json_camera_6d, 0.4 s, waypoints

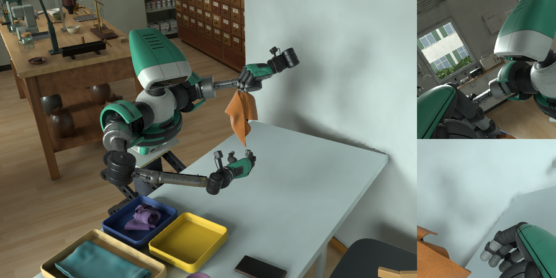R 123 56 1767, -1 -42 91, 100 -5 -2, 40, tips 15 19 124, 21 74 125, 4 74 125, -13 75 122, -27 77 110. L 129 -206 1792, -51 75 42, 82 29 49, 0, tips 17 -39 125, 23 -50 125, 4 -50 124, -12 -47 122, -28 -49 110. Base. Camera 1075, -6 -88 -47
{"right": {"position": [0.123, 0.056, 1.767], "rotation": [-0.056, -0.904, -0.424, 0.998, -0.054, -0.015], "gripper": 0.040, "thumb": [0.015, 0.019, 0.124], "index": [0.021, 0.074, 0.125], "middle": [0.004, 0.074, 0.125], "ring": [-0.013, 0.075, 0.122], "little": [-0.027, 0.077, 0.110]}, "left": {"position": [0.129, -0.206, 1.792], "rotation": [-0.253, -0.595, 0.763, 0.821, 0.285, 0.495], "gripper": 0.000, "thumb": [0.017, -0.039, 0.125], "index": [0.023, -0.050, 0.125], "middle": [0.004, -0.050, 0.124], "ring": [-0.012, -0.047, 0.122], "little": [-0.028, -0.049, 0.110]}, "base": [0.000, 0.000, 0.000]}

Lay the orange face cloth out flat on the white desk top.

{"right": {"position": [0.135, 0.043, 1.788], "rotation": [-0.071, -0.907, -0.414, 0.983, -0.135, 0.126], "gripper": 0.038, "thumb": [0.015, 0.019, 0.124], "index": [0.021, 0.073, 0.125], "middle": [0.004, 0.073, 0.125], "ring": [-0.013, 0.075, 0.122], "little": [-0.027, 0.077, 0.110]}, "left": {"position": [0.116, -0.210, 1.798], "rotation": [-0.230, -0.598, 0.767, 0.828, 0.294, 0.478], "gripper": 0.000, "thumb": [0.019, -0.072, 0.110], "index": [0.019, -0.032, 0.118], "middle": [0.005, -0.042, 0.121], "ring": [-0.012, -0.048, 0.122], "little": [-0.028, -0.050, 0.110]}, "base": [0.000, 0.000, 0.000]}
